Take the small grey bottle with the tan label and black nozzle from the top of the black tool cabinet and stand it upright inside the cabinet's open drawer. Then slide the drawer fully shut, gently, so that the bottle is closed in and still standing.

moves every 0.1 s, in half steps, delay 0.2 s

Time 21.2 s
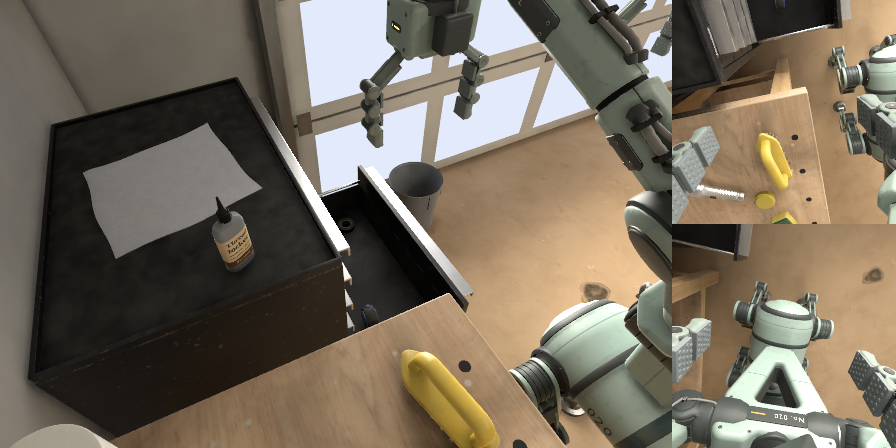C547 R611578403500600500592500539116e686556406 L521572358500600500592500539116e560551293

hold
R500494500 L500494500
R500482500e500482500 L500482500e500482500
R500468500e501464502 L500466500e499464498
R502454499e500456500 L500454500e500456500
R500448500e495456496 L500448500e501456506
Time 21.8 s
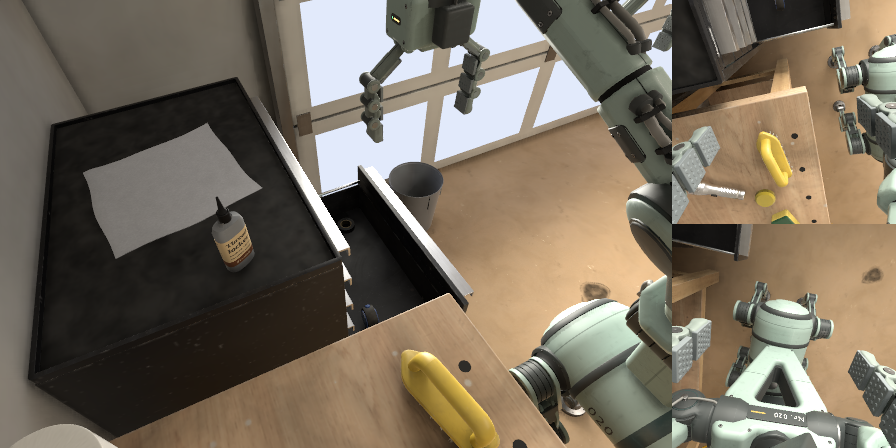C547 R611575403500600500592500539116e686555405 L521569358500600500592500539116e560549294

R498452501e495458496 L500452500e502458503
R500460500e500460500 L500460500e500460500
R500462500e501460502 L500462500e499460498
R500462500e501458502 L500462500e499460498
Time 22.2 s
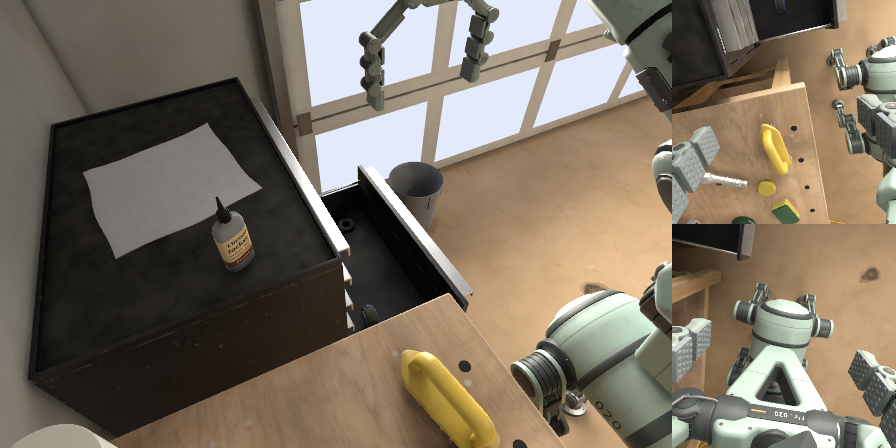C547 R611564403500600500592500539116e686545405 L521558358500600500592500539116e561539294

R500468500e505460504 L500470500e499460494
R500482500e505474504 L500484500e499474494
R500496500
hold
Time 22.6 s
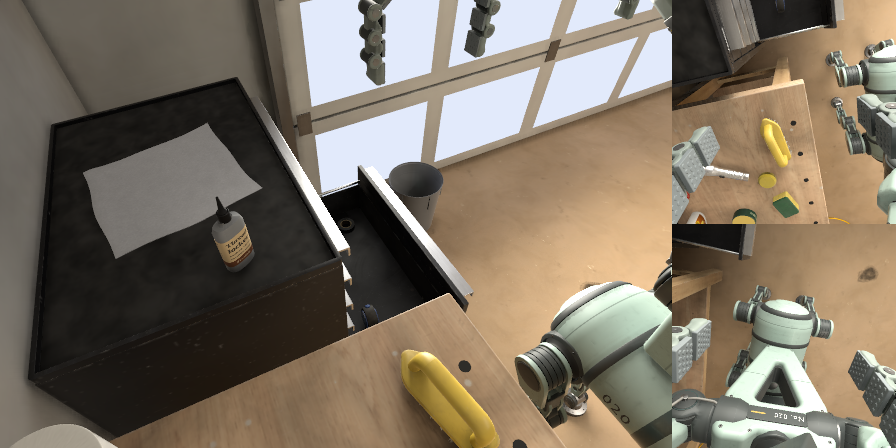C547 R611556403500600500592500539116e686536405 L521551358500600500592500539116e560531294

hold
hold
L500498500500454500500e500500500
L500500500500408500500e500500500
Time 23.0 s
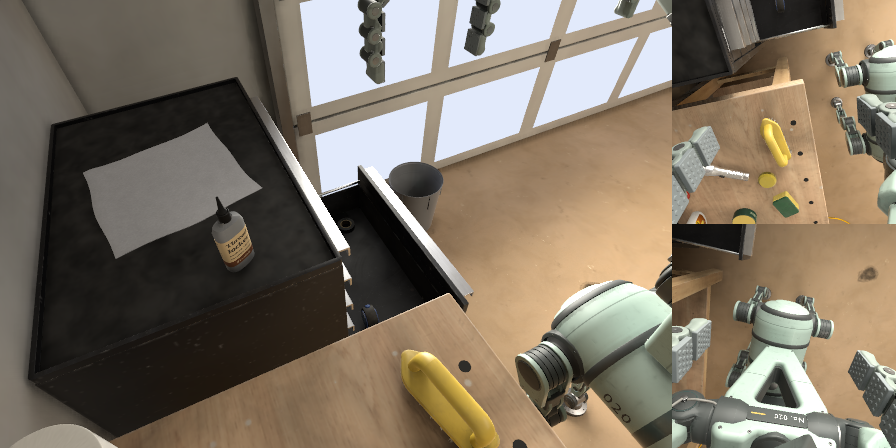C547 R611557403500600500592500539116e686535406 L521551358500600500592500539116e560530293

L500500500500396500500e500500500
L500500500502394499500e500500500
L500500500502394499500e500500500
L499502503500402500500e498500501
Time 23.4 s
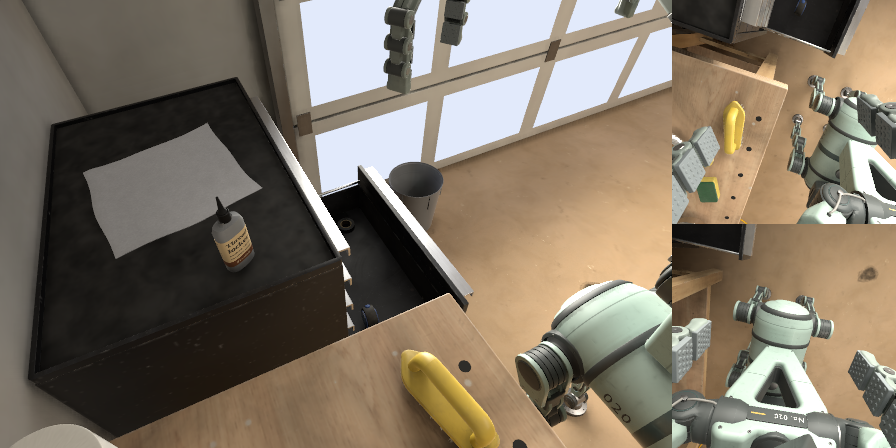C547 R611557403500600500592500539116e686535406 L521551358500600500549500587116e560529293

L497510514498436508500e499500505
L492522529494474518500e497500511
L486532539489488525500e494500518
L478538544488488531500e489500525
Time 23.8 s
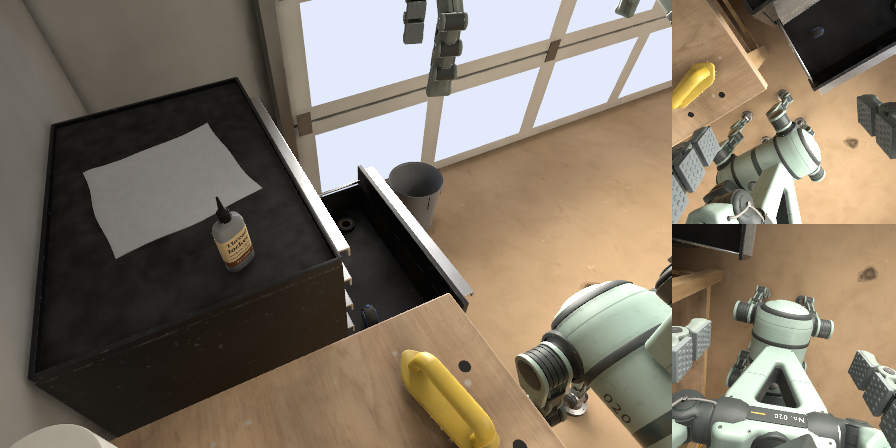C547 R611557403500600500592500539116e686535406 L520552360495600499491501600116e560529294

L471540541489486532500e489502528
L464540538488484531500e486504532
L456542531490482530500e484506535
L446544523492480529500e480510536
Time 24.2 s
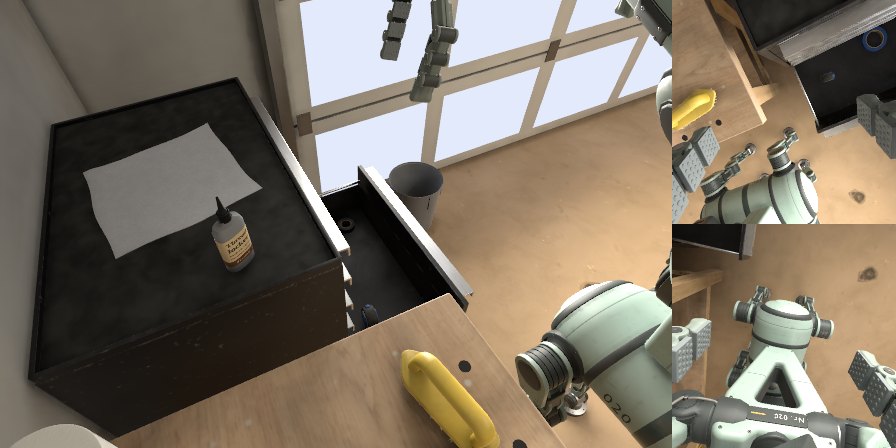C547 R611557403500600500592500539116e686535406 L515561369473596488480507598116e559529299

L435542512492476526500e464524533
L422542503493472523500e449534531
L412542490497470518500e456534527
L405538478499470514500
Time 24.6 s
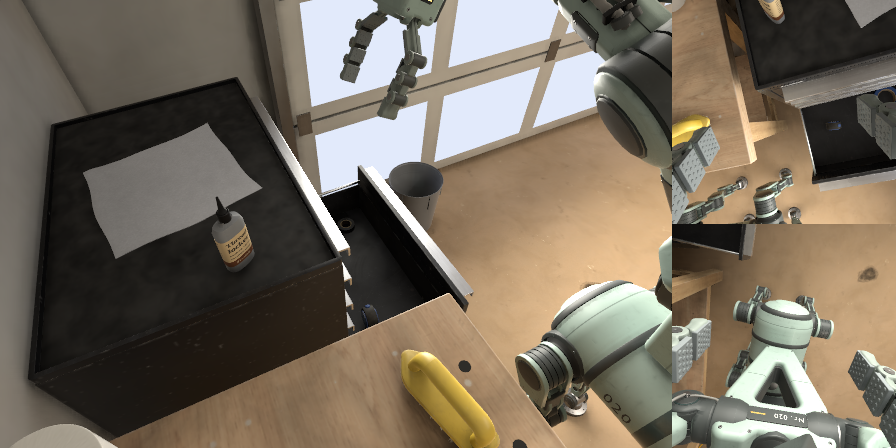C547 R611556403500600500592500539116e686535406 L502570373458587475461508592116e553532308

L403534467500470512500
L403530463502470508500
L407526463503472505500
L415524465503476505500
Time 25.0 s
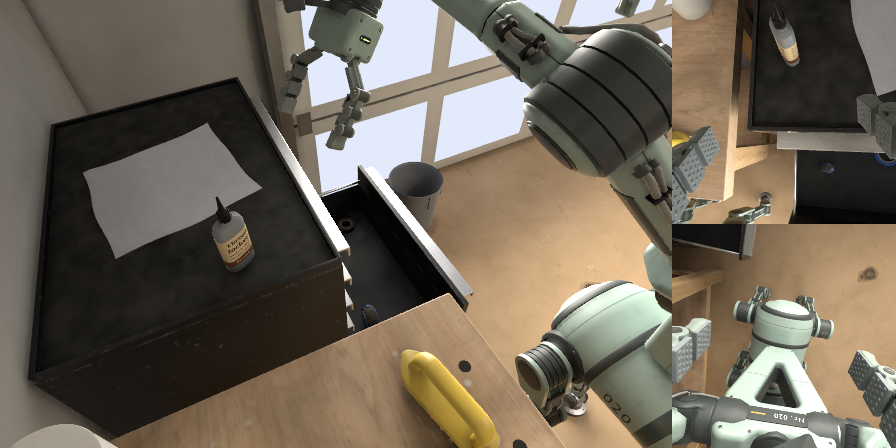C547 R611556403500600500592500539116e686535406 L481578368457583463440504580116e545539314

L436518471503482505500
L458510481502488503500
L479504492
hold
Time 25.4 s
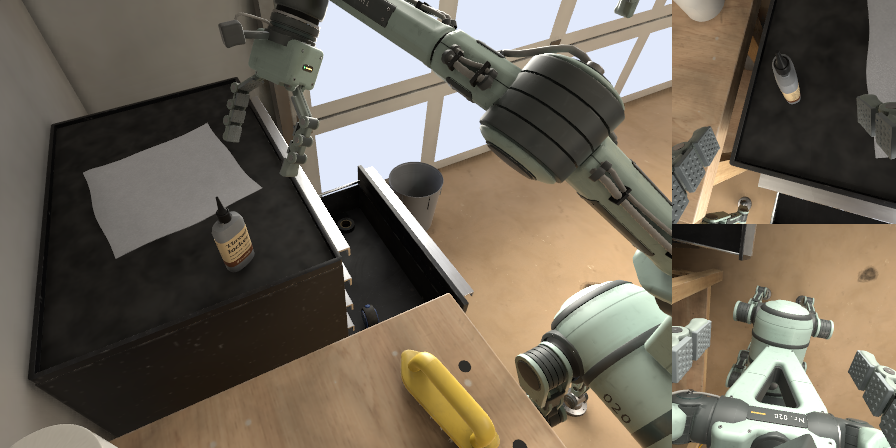C547 R611557403500600500592500539116e686535406 L464583361462582458427501568116e539545319

L500500500499500503500
hold
hold
L491524489500498500483
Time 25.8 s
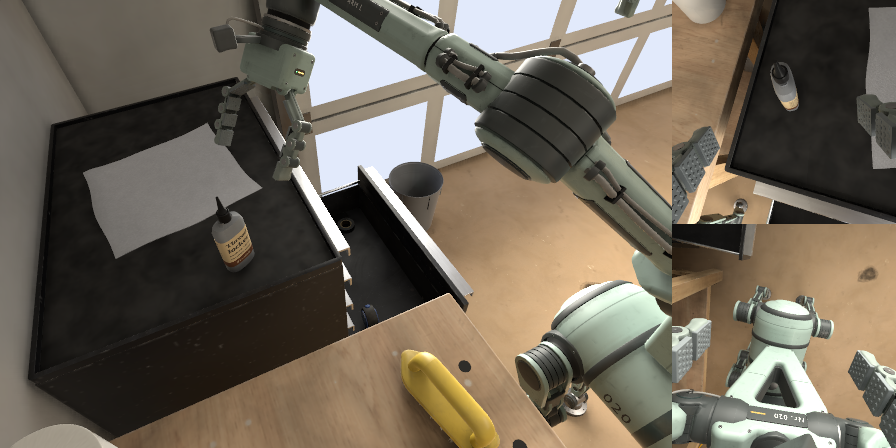C547 R611556403500600500592500539116e686535406 L463584361461582457426500567116e539546321

L482552478500496500460
L474574469502492499460
L470582467502492499460
L474576469500494500460
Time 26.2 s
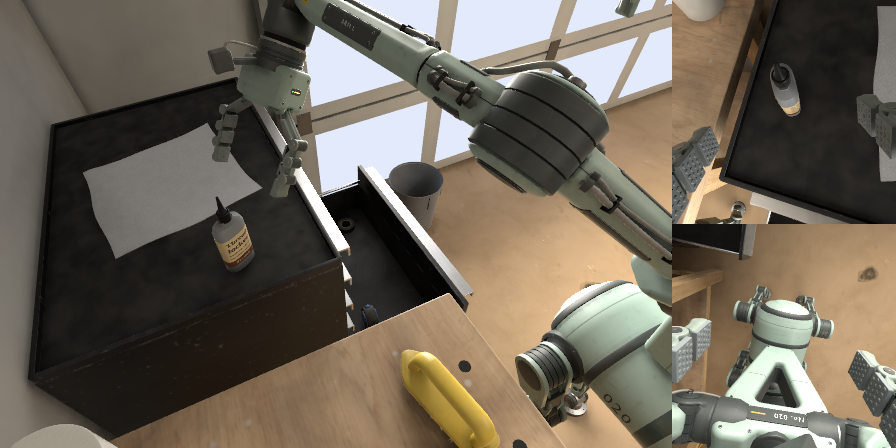C547 R611557403500600500592500539116e686535406 L460591357462582457424500566116e537548318

L478564471500496500460
L481546476
L485532483
L492516491
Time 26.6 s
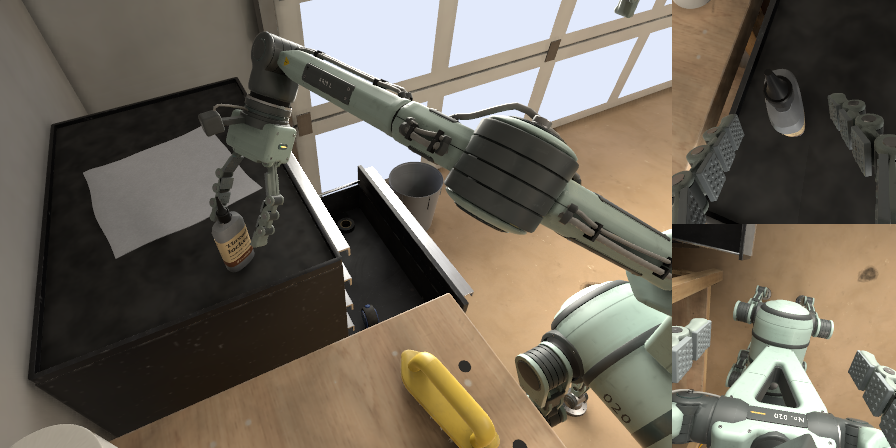C547 R611557403500600500592500539116e686535406 L455607350465582455422500562076e532554313

hold
hold
L501500502500500500460
L501500502500500500460
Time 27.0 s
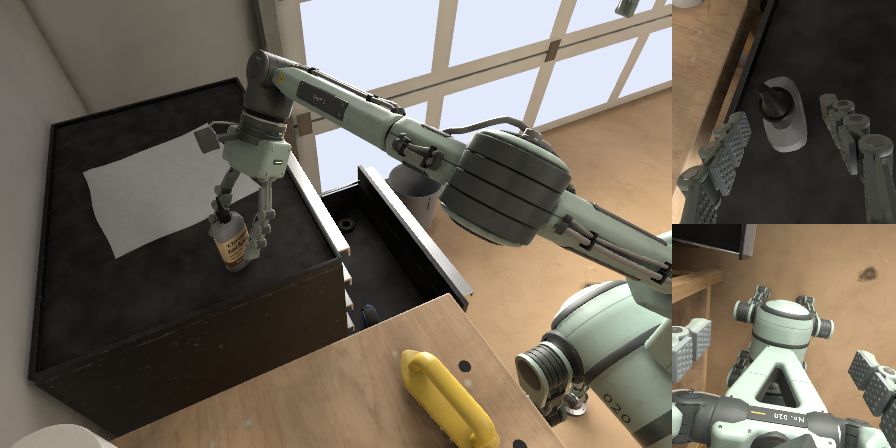C547 R611557403500600500592500539116e686535406 L453610349465582455422500562066e530556312

L500500500500500500460
L500498500500500500460
L500500500500500500464
L500500500
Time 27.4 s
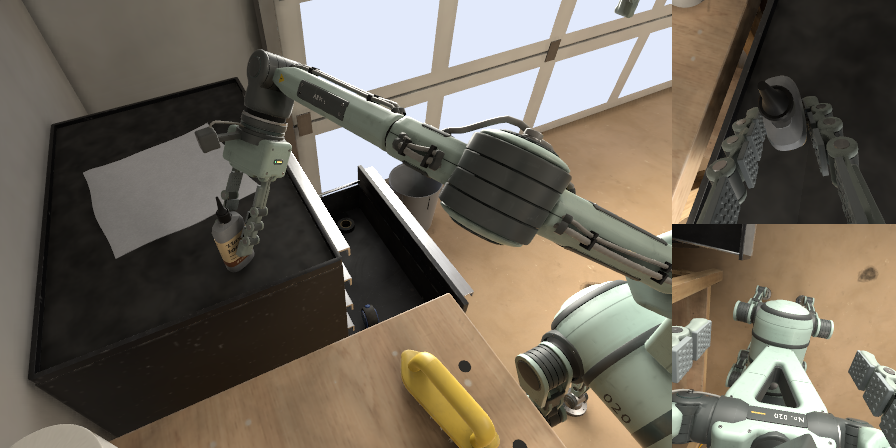C547 R611557403500600500592500539116e686535406 L453610349465582455422500562029e530556312

hold
hold
L500496500
L500480500
L500462500
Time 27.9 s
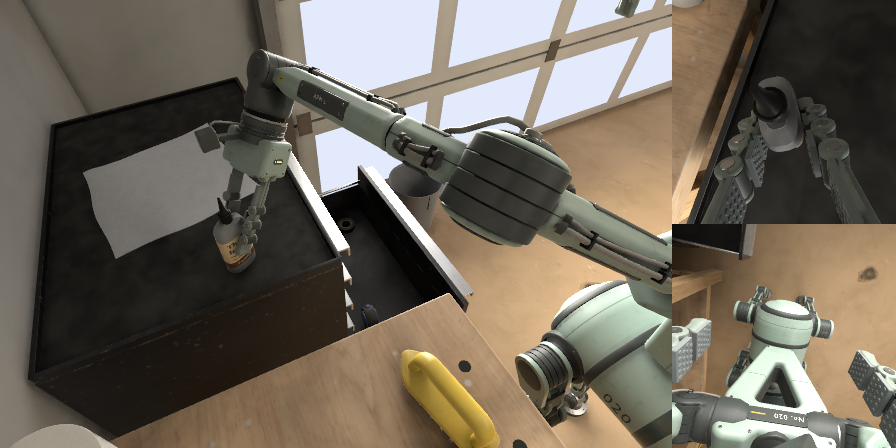C547 R611557403500600500592500539116e686535406 L453610349465582455422500562027e530556312

L503450501
L500448500
L500458500
L500472500e509486511
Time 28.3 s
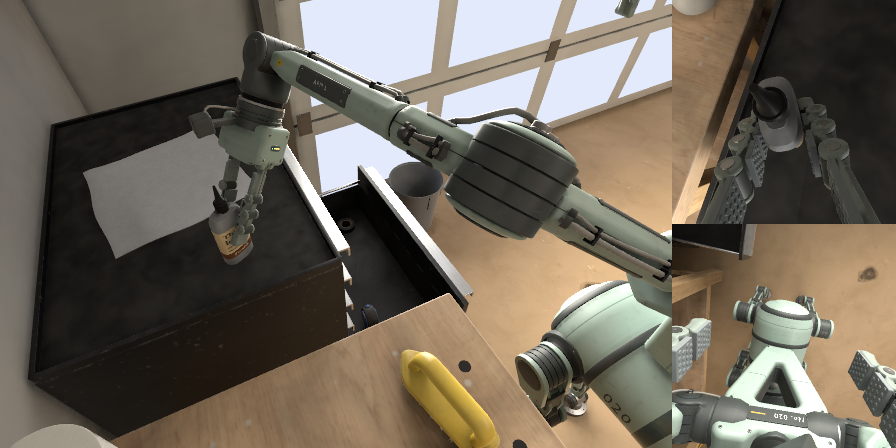C547 R611557403500600500592500539116e686535406 L453603349465582456422500562027e532554313

L500486500
hold
hold
L521502492500510500500
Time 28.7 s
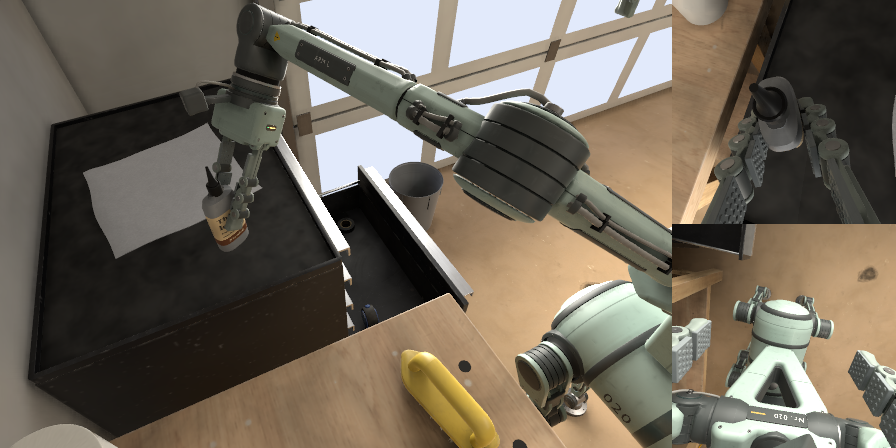C547 R611556403500600500592500539116e686535406 L453596349465582455422500562027e533552315

L546502486500522500500
L565500479500530500500
L574502476499534498500
L579506476501536497500
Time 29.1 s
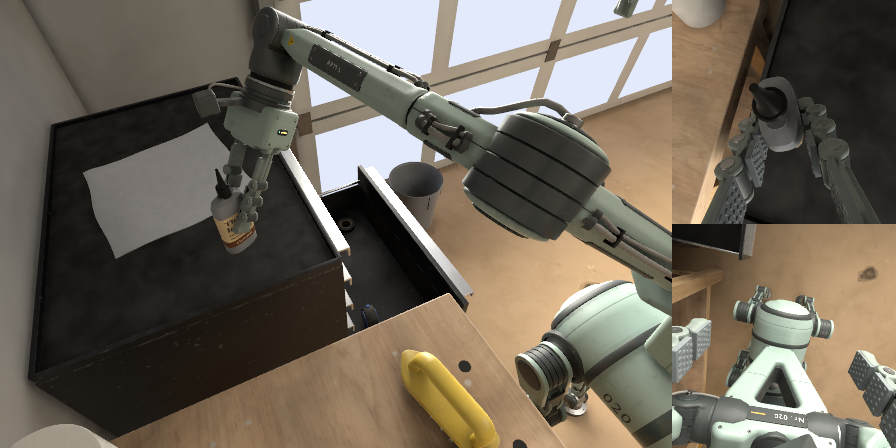C547 R611557403500600500592500539116e686535406 L458597347460582458427499569027e535550306

L579506476500534496500
L579506476498534497500e523520414
L580506477498536497500e527522418
L580504477499536498500
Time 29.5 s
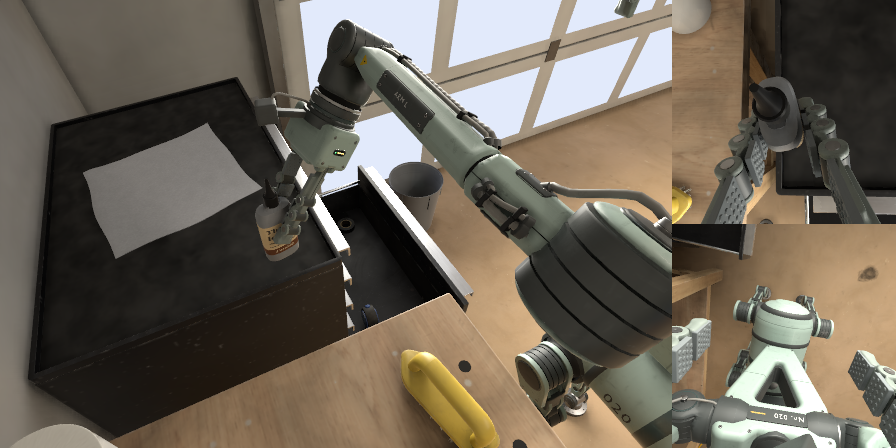C547 R611557403500600500592500539116e686535406 L475598342450582471449499586027e539553282

L577504477499536498500
L576504475498536497500
L579504476498534497500
L575504478498532497500
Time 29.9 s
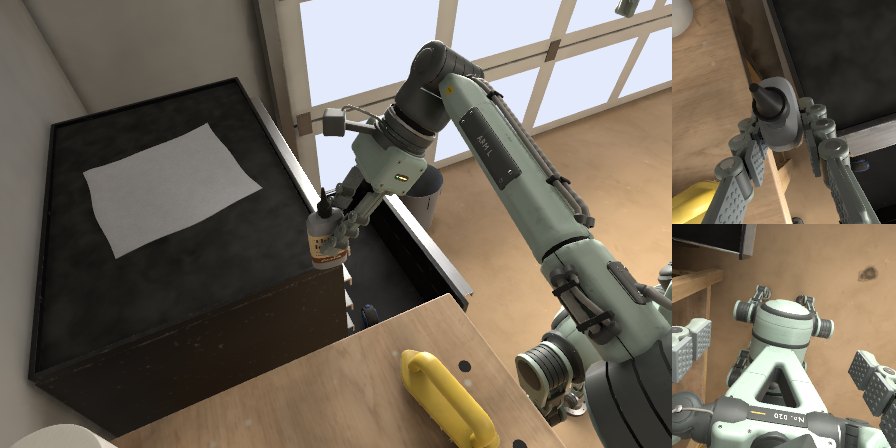C547 R611557403500600500592500539116e686535406 L494599337443581489479499598027e548561259

L569504479499530498500
L553504484499524498500
L537502487499516498500
L517502494498508497500
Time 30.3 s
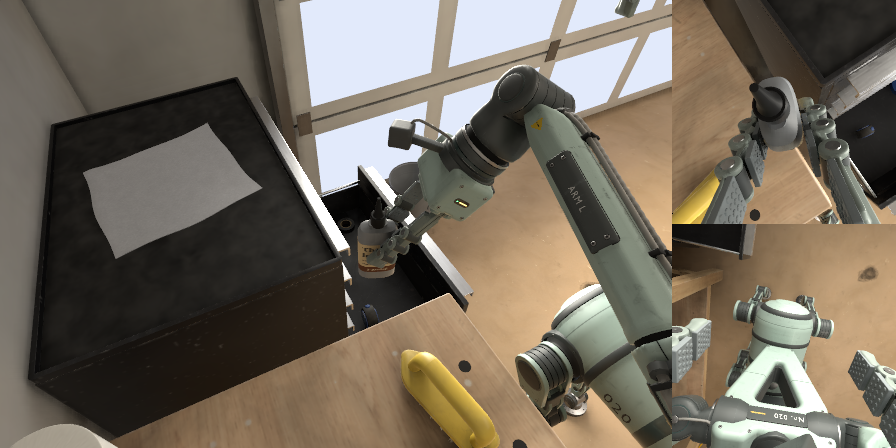C547 R611557403500600500592500539116e686535406 L509600333442582501501499600027e554567249

hold
L500500500
hold
hold
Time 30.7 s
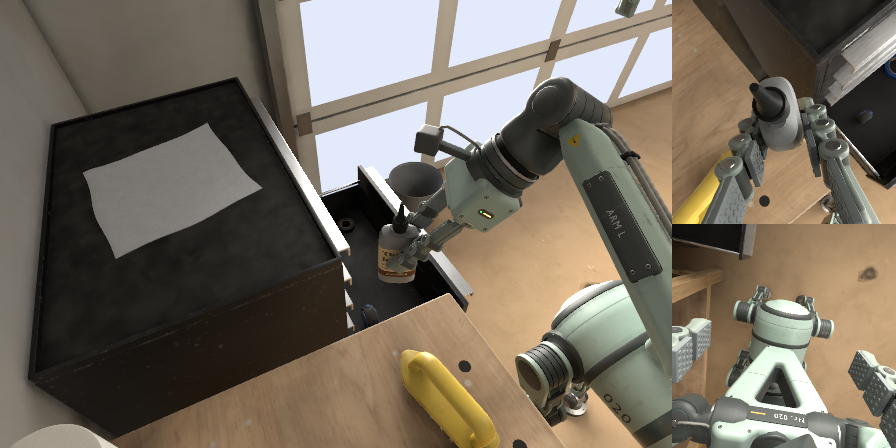C547 R611557403500600500592500539116e686535406 L514600331443582505509500600027e557569246

L498502501
L495508503
L492518507501498502500e485510507
L490528511e477518512
L489536516500498500500e465526516
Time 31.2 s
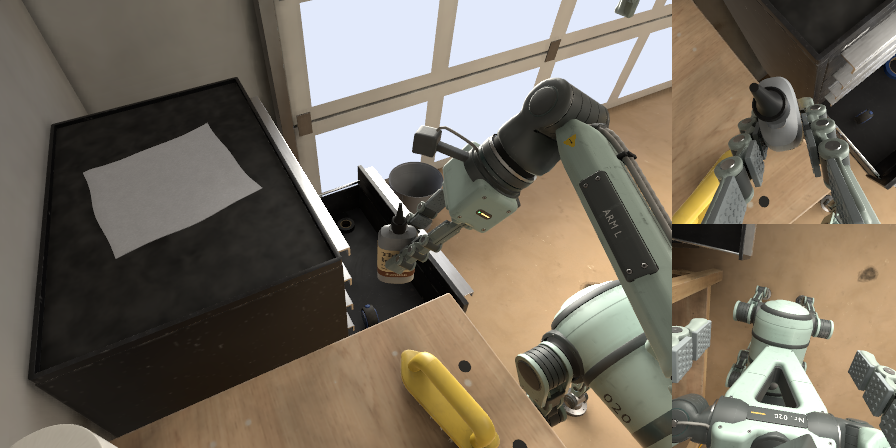C547 R611557403500600500592500539116e686535406 L513601331444582505508500600027e557569246

L487540522500496500500e456530524
L488544526500496500500e451536527
L490548530500496500500e448542534
L493548535e444550539
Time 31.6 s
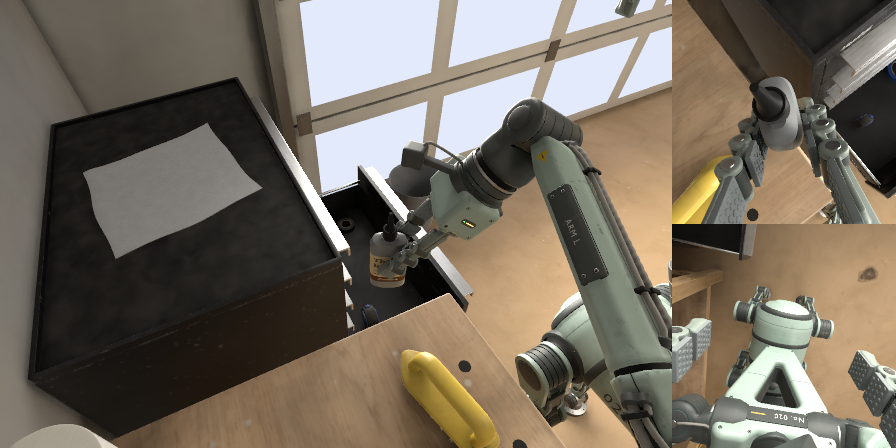C547 R611557403500600500592500539116e686535406 L511608335443582504506500600027e549575249

L494550541500498500500e442556547
L497554546e443560556
L503558555e443564565
L508560563e447558574
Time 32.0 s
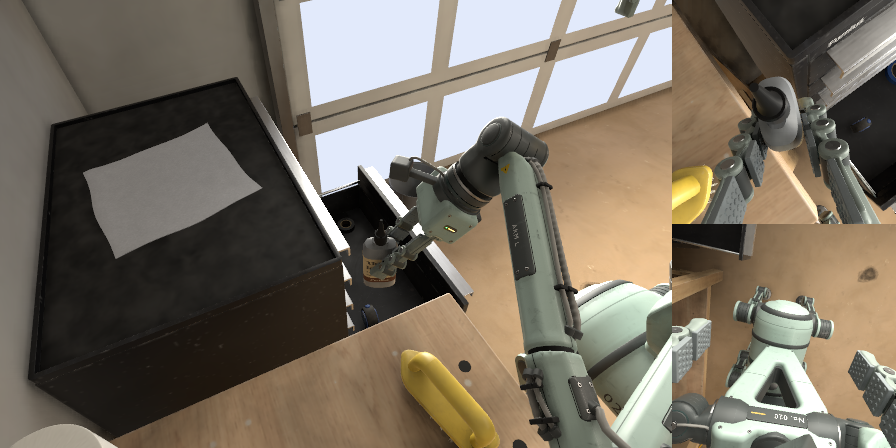C547 R611556403500600500592500539116e687535406 L509619343443582502504500600027e537585258

L512560570e451552581
L517558574e459544583
L524556574500502500500e466538583
Re501496502 L527552575500504500500e473524582
